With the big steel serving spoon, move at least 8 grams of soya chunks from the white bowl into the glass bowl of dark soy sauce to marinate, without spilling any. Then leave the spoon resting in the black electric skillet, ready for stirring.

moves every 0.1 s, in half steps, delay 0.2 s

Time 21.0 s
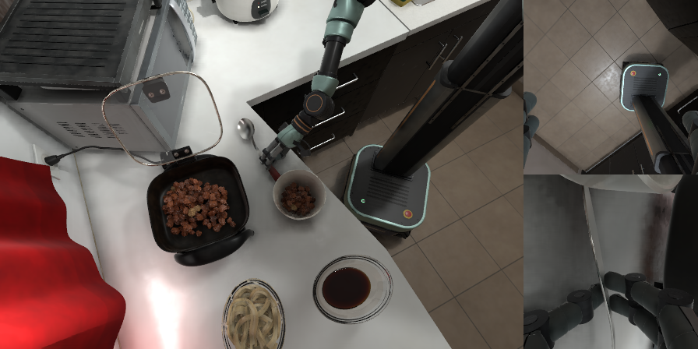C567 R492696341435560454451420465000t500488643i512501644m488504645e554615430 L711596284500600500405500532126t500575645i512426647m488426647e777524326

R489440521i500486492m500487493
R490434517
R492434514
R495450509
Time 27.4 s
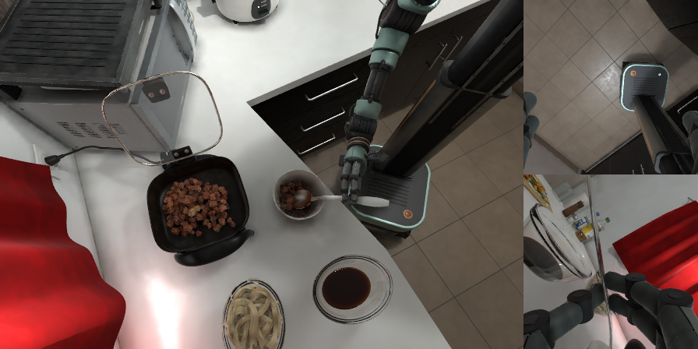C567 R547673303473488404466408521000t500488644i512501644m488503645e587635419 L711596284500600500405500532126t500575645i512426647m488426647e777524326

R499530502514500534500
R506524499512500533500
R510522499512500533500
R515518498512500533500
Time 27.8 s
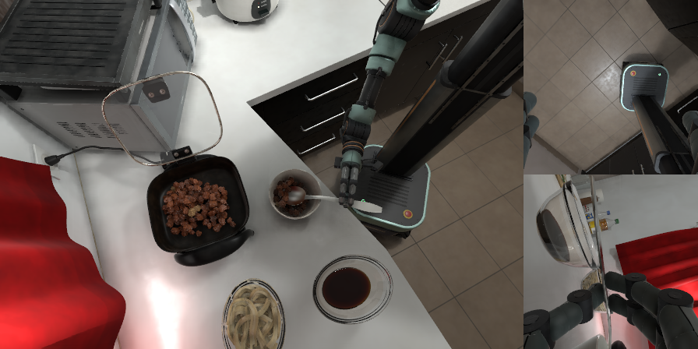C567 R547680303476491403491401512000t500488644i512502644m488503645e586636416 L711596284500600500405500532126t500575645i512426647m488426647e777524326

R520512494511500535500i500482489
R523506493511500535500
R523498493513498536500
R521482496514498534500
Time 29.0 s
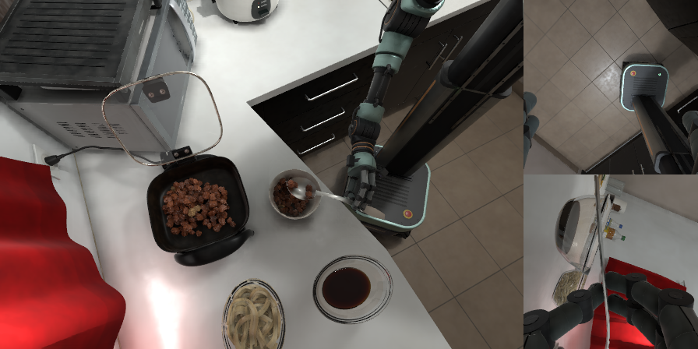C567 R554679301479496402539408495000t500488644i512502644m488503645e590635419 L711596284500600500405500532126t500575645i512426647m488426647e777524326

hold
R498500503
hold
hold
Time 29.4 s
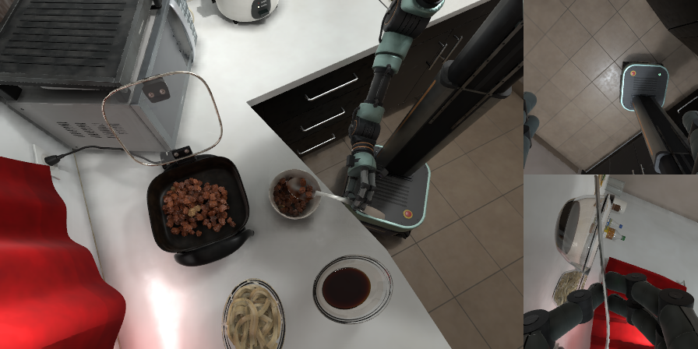C567 R554679301479496402539408496000t500488644i512502644m488503645e590635419 L711596284500600500405500532126t500575645i512426647m488426647e777524326

hold
hold
hold
R505498496500498500500
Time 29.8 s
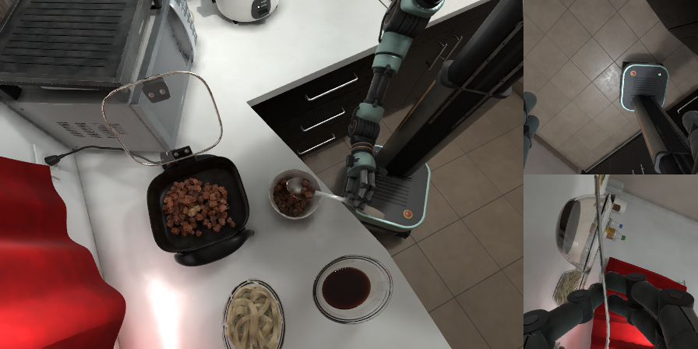C567 R554679301479496402539408496000t500488644i512502644m488503645e590635419 L711596284500600500405500532126t500575645i512426647m488426647e777524326

R511498490500494500500
R521496478500488500500
R532496468500482500500
R537496459501480498500
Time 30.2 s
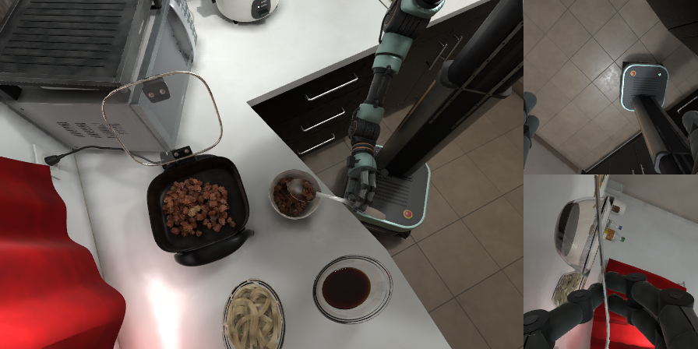C567 R555679299482496402539408497000t500488644i512502644m488503645e590636417 L711596284500600500405500532126t500575645i512426647m488426647e777524326

R539496456501478498500
R538498458501478498500
R538498458501476498500
R535496458501476498500
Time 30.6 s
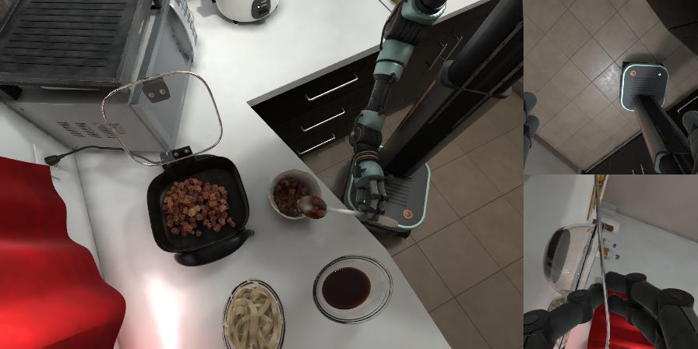C567 R563678291496496400538407502000t500488644i512502644m488503645e590638411 L711596284500600500405500532126t500575645i512426647m488426647e777524326

R533496457501478498500
R532496456501478498500
R531496458502478497500
R531496458501478498500i500481487
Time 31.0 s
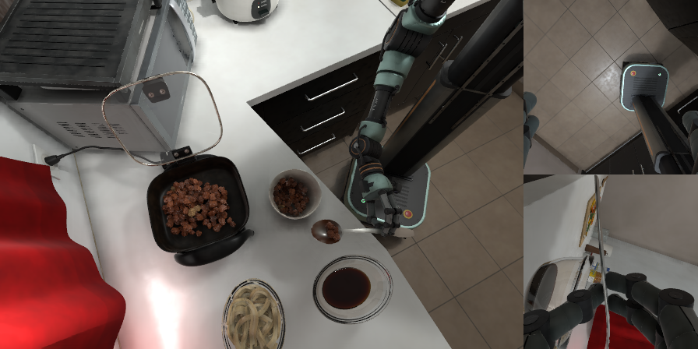C567 R571678281512497401536407507000t500488644i512502644m488503645e590640402 L711596284500600500405500532126t500575645i512426647m488426647e777524326

R531496458501478498500
R526496457501476498500
R526494457502476497500
R523494463503480495500
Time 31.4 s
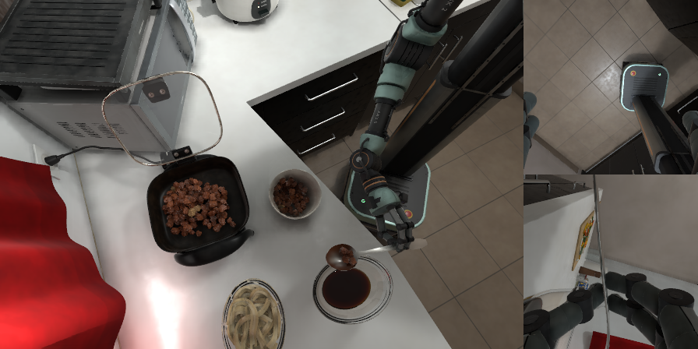C567 R578678272527497404532406511000t500488644i512502643m488503645e588641392 L711596284500600500405500532126t500575645i512426647m488426647e777524326

R520490468505484491500
R514480481506490483500
R507472493509494475500
R502468501509498470500
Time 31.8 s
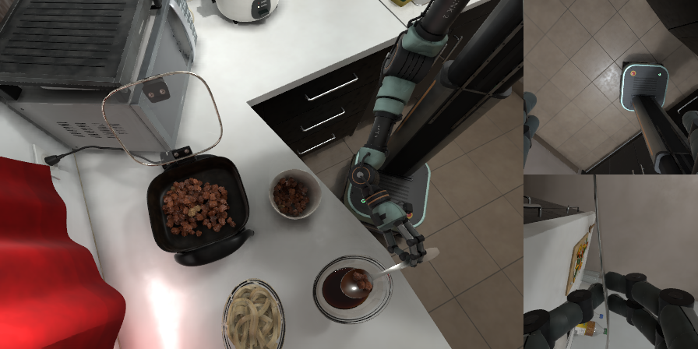C567 R583677264539498408525404513000t500488644i512502643m488503645e587641384 L711596284500600500405500532126t500575645i512426647m488426647e777524326

R496466502510500469500
R492464502509500466500
R489464503510498464500
R483462504509494463500
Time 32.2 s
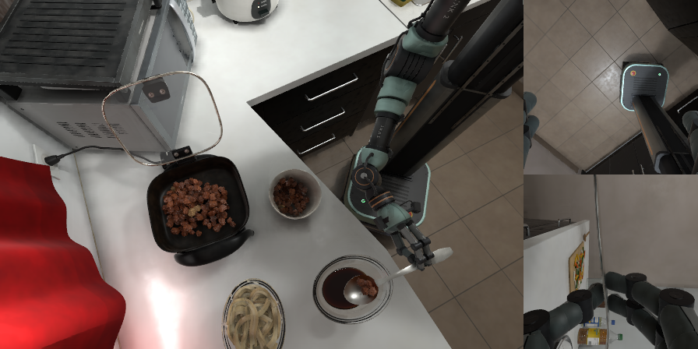C567 R583670264540496408504400506000t500488644i512502643m488503645e587641386 L711596284500600500405500532126t500575645i512426647m488426647e777524326

R480460506509492463500
R474458508507492462500
R470460507507492462500
R465462507507492462500
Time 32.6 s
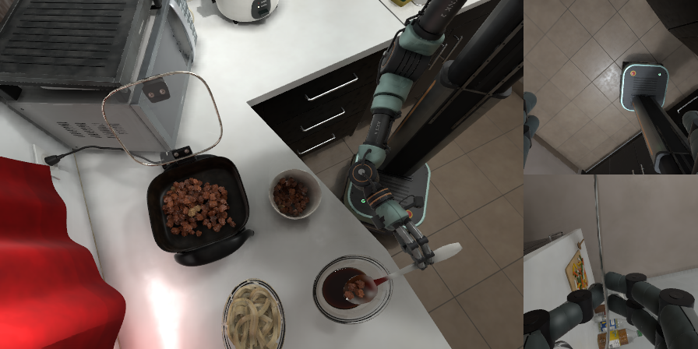C567 R580663264542492410478403498000t500488644i512502643m488503645e583641387 L711596284500600500405500532126t500575645i512426647m488426647e777524326

R464464506507492462500
R460466504507492462500
R460468501507494462500
R457470502505494461500
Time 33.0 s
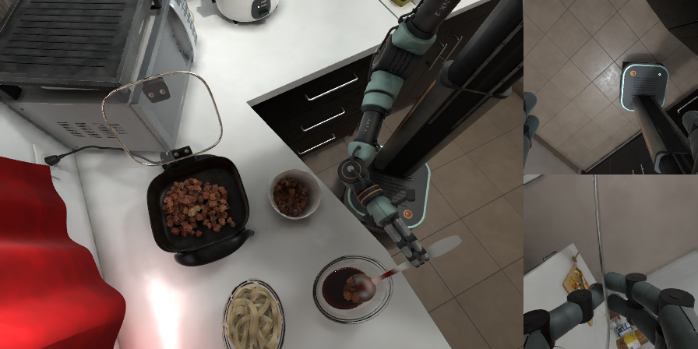C567 R573655265544485411452413491000t500488644i512502643m488503645e576639386 L711596284500600500405500532126t500575645i512426647m488426647e777524326

R457472502504494460500
R454476502504494460500
R454480502505494461500
R451482500505496461500
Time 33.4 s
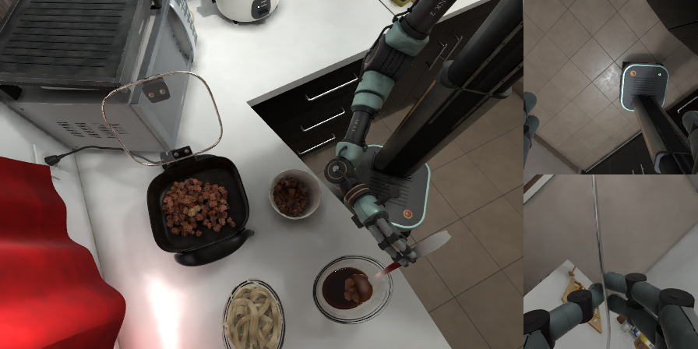C567 R564650265543477413431430484000t500488644i512502643m488503645e571637384 L711596284500600500405500532126t500575645i512426647m488426647e777524326

R452486498504496463500
R450490497504496463500
R449492499504496460500
R449494499504498460500
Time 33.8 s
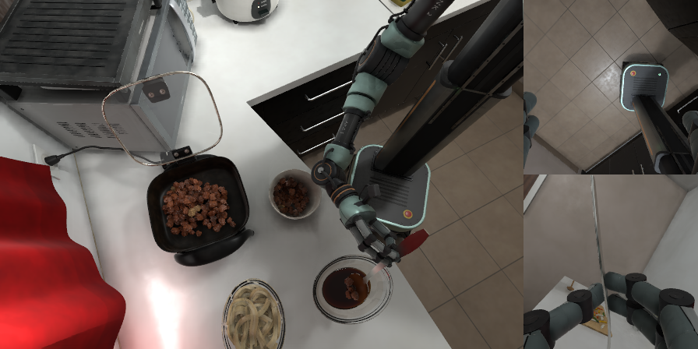C567 R554647264539469413415452479000t500488644i512501643m488503645e567635380 L711596284500600500405500532126t500575645i512426647m488426647e777524326

R449496499504498460500
R452500498504498460500
R452504498504498460500
R451506496505498461500
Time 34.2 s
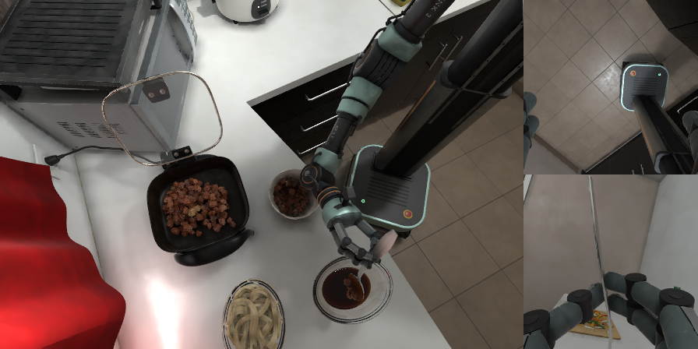C567 R543646264531462413405478476000t500488644i512501643m488503645e564633375 L711596284500600500405500532126t500575645i512426647m488426647e777524326

R450508493507498462500
R452508489510500461500
R453510488510500461500
R458512488511500462500
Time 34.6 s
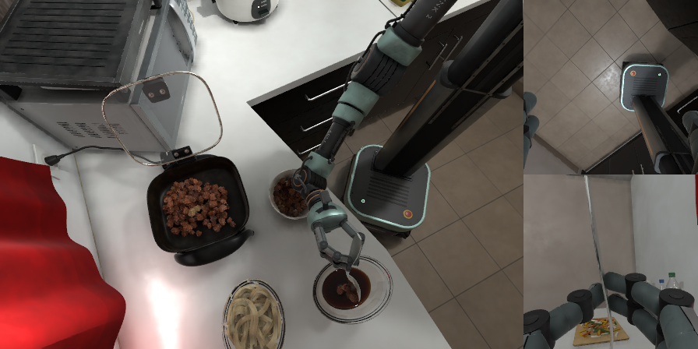C567 R533648262521459411404506474000t500488644i512501643m488504646e561631368 L711596284500600500405500532126t500575645i512426647m488426647e777524326

R462512489511498467500
R472510492509498475500
R483506497505500484500
hold
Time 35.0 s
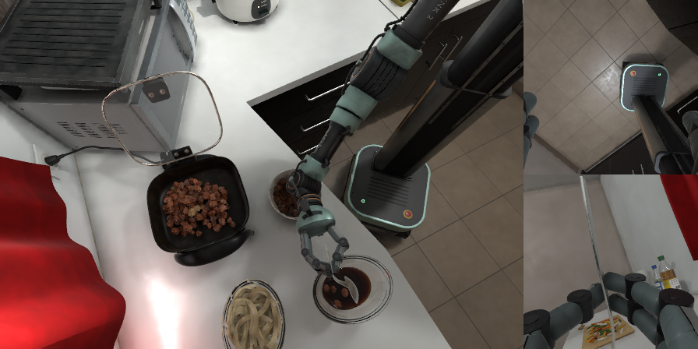C567 R524650259512462408409532475000t500488644i512501643m488504646e559628363 L711596284500600500405500532126t500575645i512426647m488426647e777524326

R499498502
hold
hold
hold
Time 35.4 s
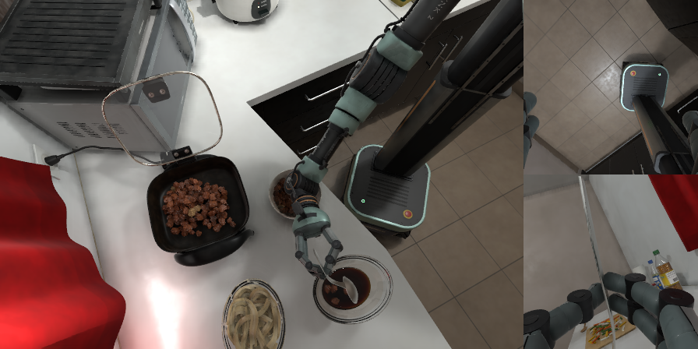C567 R523651258510463408410536475000t500488644i512501643m488504646e559628363 L711596284500600500405500532126t500575645i512426647m488426647e777524326

hold
hold
R502496504
hold
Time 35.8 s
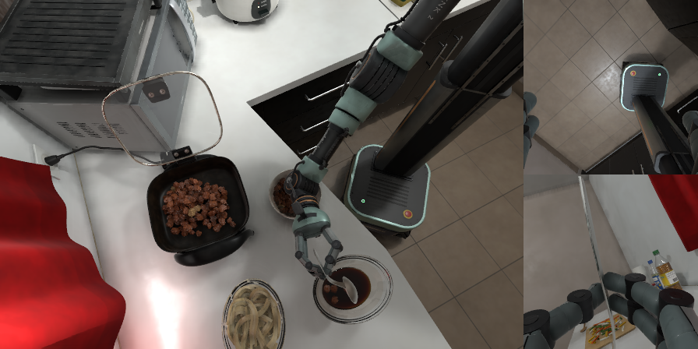C567 R523651258510463408410536475000t500488644i512501643m488504646e559628363 L711596284500600500405500532126t500575645i512426647m488426647e777524326

Ri500483489m500488494
R501498503501500498500
hold
hold
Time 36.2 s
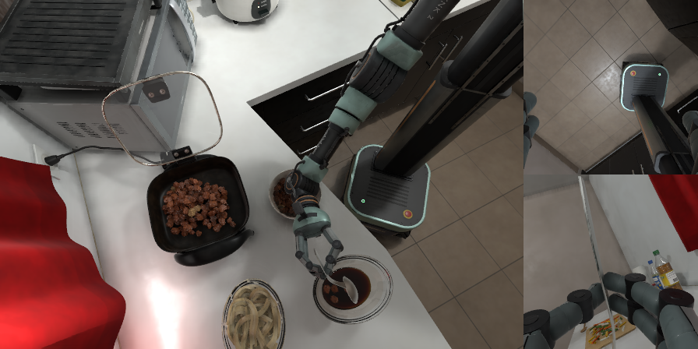C567 R523651259510463408410536475000t500488644i512501643m488504646e559628363 L711596284500600500405500532126t500575645i512426647m488426647e777524326

hold
hold
R505486503498500503500
R512470507496500510500
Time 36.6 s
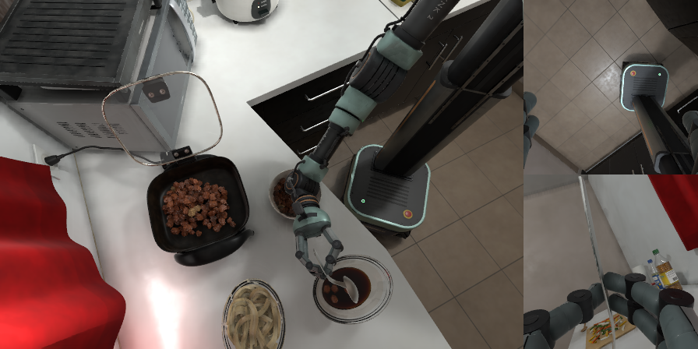C567 R523651258510463408410537476000t500488644i512501643m488504646e559628364 L711596284500600500405500532126t500575645i512426647m488426647e777524326

R521446511494500517500
R532426517491502525500
R531418531495506527500
R524424545499512528500
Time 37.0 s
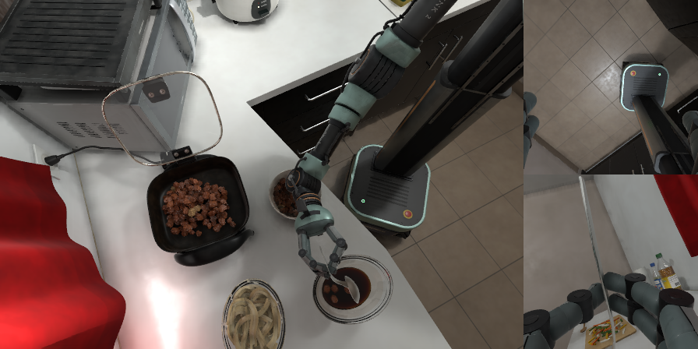C567 R526644259513462409407528475000t500488644i512501643m488504646e560631373 L711596284500600500405500532126t500575645i512426647m488426647e777524326

R511440563507520523500
R501456578511526521500
R496472580514526516500
R495478572512524515500
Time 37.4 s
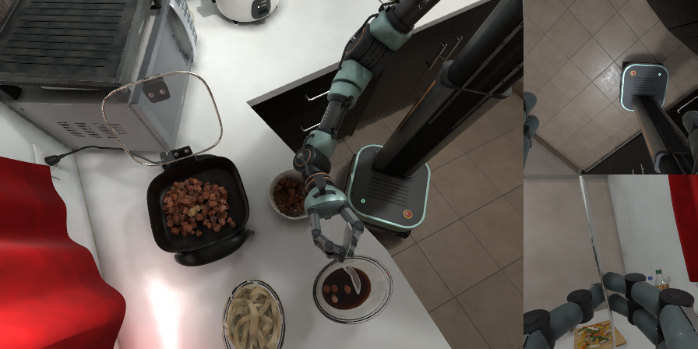C567 R529631269510466406402511486000t500488644i512501643m488504646e557631398 L711596284500600500405500532126t500575645i512426647m488426647e777524326

R497484566512524512500
R498490557510522511500
R498496553510520511500
R495496553510518511500
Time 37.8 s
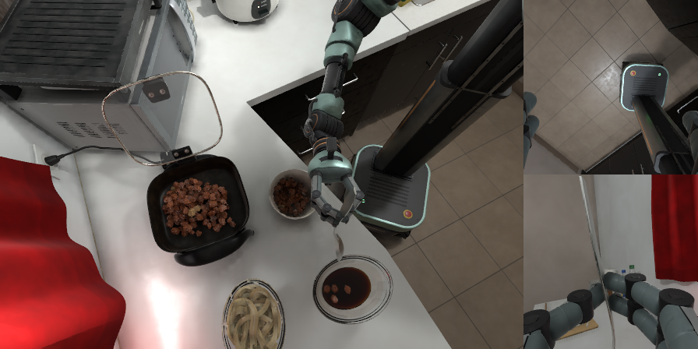C567 R528627284496476403400502504000t500488644i512501643m488504646e551621417 L711596285500600500405500532126t500575645i512426647m488426647e777524326

R495500558510520511500
R496502561510522514500
R495506565512524515500
R495510570515526514500
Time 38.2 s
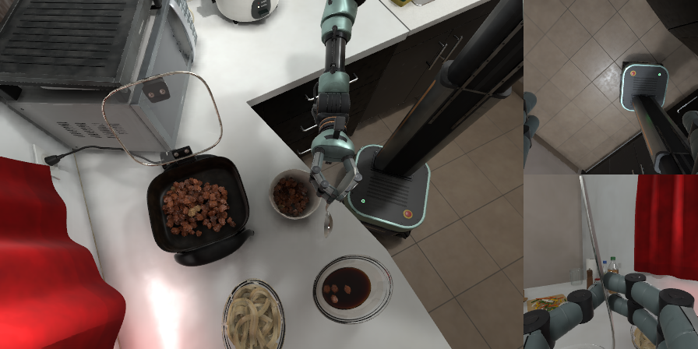C567 R527628295485483403402493517000t500488644i512501643m488504646e545608427 L711596284500600500405500532126t500575645i512426647m488426647e777524326

R493512569513526513500m500487493
R495510551510520511500
R496506530506514506500
R497502512
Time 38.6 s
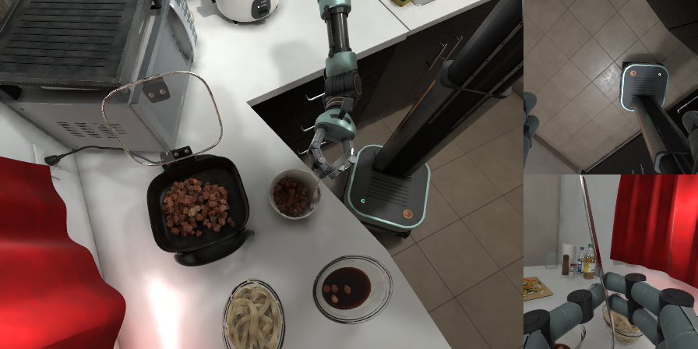C567 R525630308469490405407481532000t500488644i512501643m488504646e538594432 L711596285500600500405500532126t500575645i512426647m488426647e777524326

hold
R501498503499500502500
hold
hold
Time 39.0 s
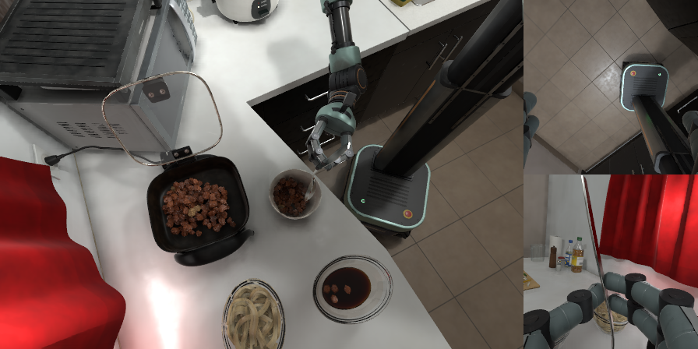C567 R525631310466491406409479535000t500488644i512501643m488504646e539594432 L711596284500600500405500532126t500575645i512426647m488426647e777524326

R503510502499500497500
R503524502500502496500
R505550503500504496500
R512570503502504497500
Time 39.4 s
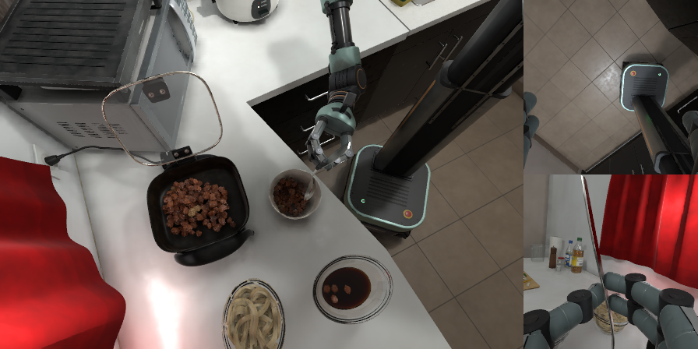C567 R525633310466491407409480536000t500488644i512501643m488504646e543598434 L711596284500600500405500532126t500575645i512426647m488426647e777524326

R522576499504504505500
R529566495507502516500
R532552489510500525500
R535542489512498531500i500484490
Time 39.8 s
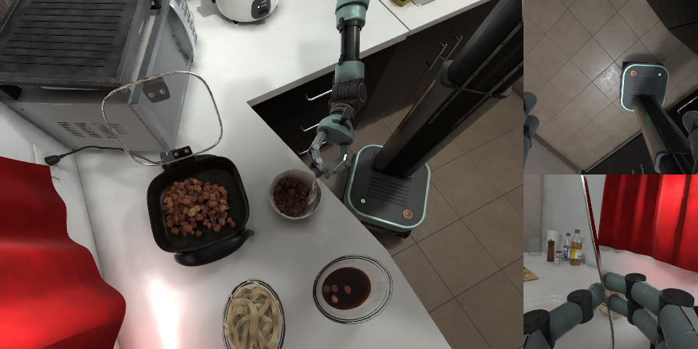C567 R528646310462492408410478538000t500488644i512501643m488504646e563617434 L711596285500600500405500532126t500575645i512426647m488426647e777524326

R537532490514498534500
R537530490515500537500
R534530490513500536500
R534532490512500538500
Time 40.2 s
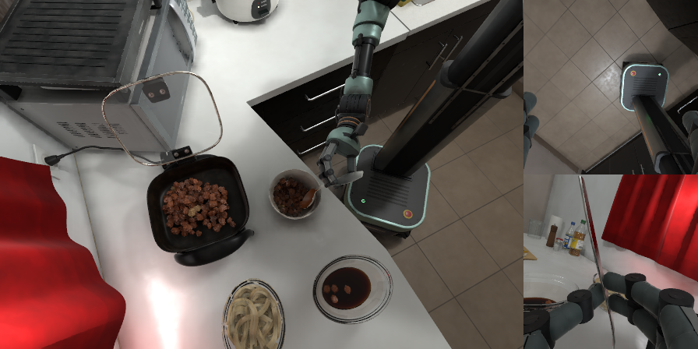C567 R535655308464492407418456535000t500488644i512501643m488504646e575625431 L711596284500600500405500532126t500575645i512426647m488426647e777524326

R531534491513498536500
R526536492515498537500
R519538495515500537500
R514540497514500539500
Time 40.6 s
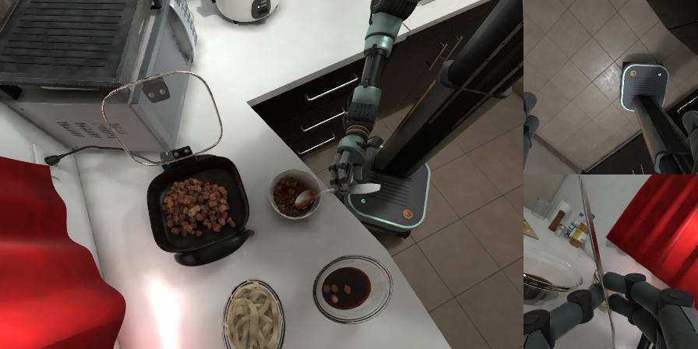C567 R542662305467491406433433530000t500488644i512501643m488504646e583630427 L711596284500600500405500532126t500575645i512426647m488426647e777524326

R507542500513500536500
R501542503513500536500
R495542504513500536500
R493540503513500536500
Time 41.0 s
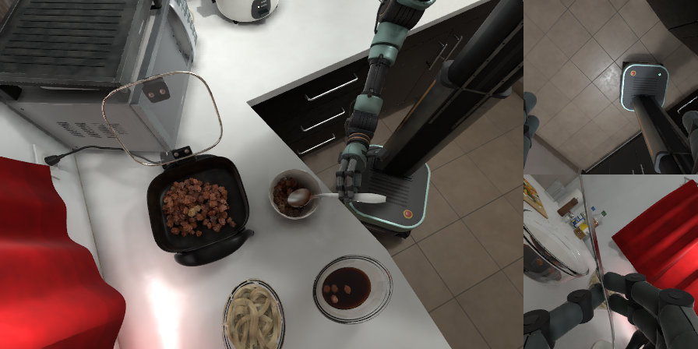C567 R545670304469491405454415523000t500488644i512501643m488504646e586633422 L711596284500600500405500532126t500575645i512426647m488426647e777524326

R496536502513500536500
R499532502511500535500
R504526500512500533500
R507522500512500533500
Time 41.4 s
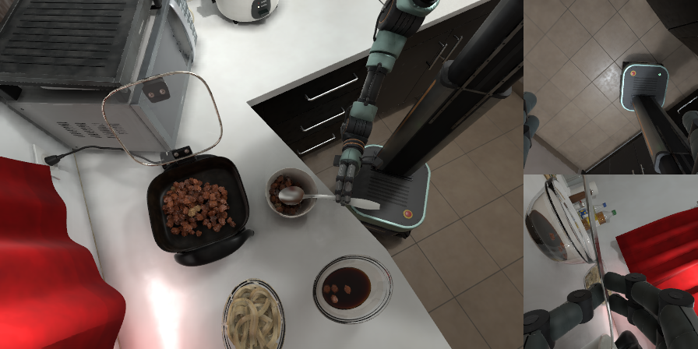C567 R544678304471491405478404515000t500488644i512501643m488503645e586635418 L711596284500600500405500532126t500575645i512426647m488426647e777524326

R514518497512500533500
R519516495512500533500
R525510494513500536500
R523502493511500535500
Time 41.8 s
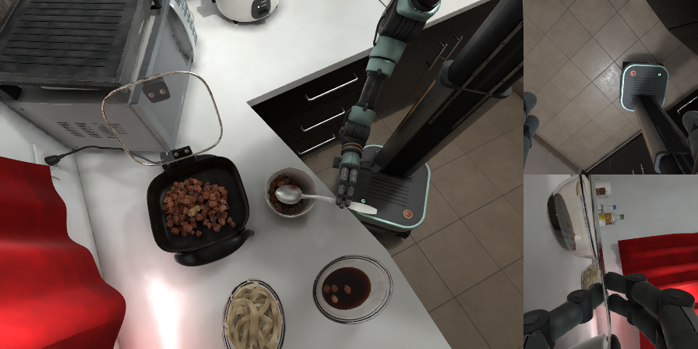C567 R546683304473493404501400507000t500488644i512501643m488503645e587636415 L711596284500600500405500532126t500575645i512426647m488426647e777524326

R520486494512500533500
R515472495512498531500
R508470498508498521500
R503476502504500512500
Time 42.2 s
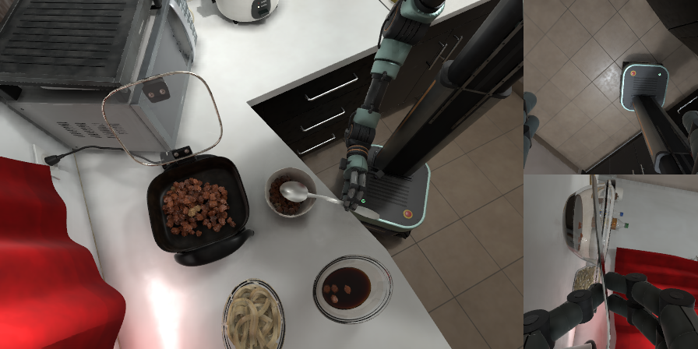C567 R551683302474495404525403499000t500488644i512502643m488503645e590636417 L711596284500600500405500532126t500575645i512426647m488426647e777524326

R501484503501500506500
hold
hold
hold
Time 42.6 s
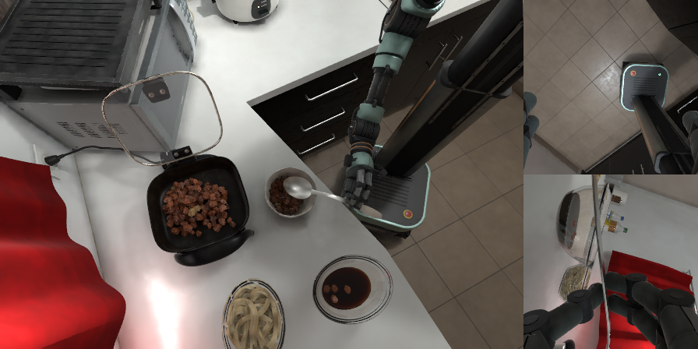C567 R552679302475495403533406496000t500488644i512502643m488503645e590635419 L711596284500600500405500532126t500575645i512426647m488426647e777524326

hold
hold
R499500502
hold
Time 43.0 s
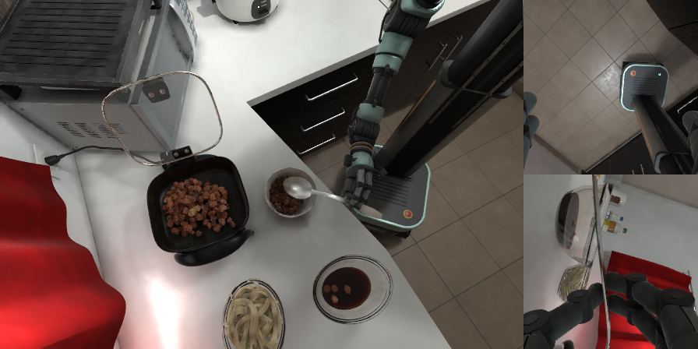C567 R552679302475495403533406496000t500488644i512502643m488503645e590635419 L711596284500600500405500532126t500575645i512426647m488426647e777524326

hold
R499498502
hold
hold
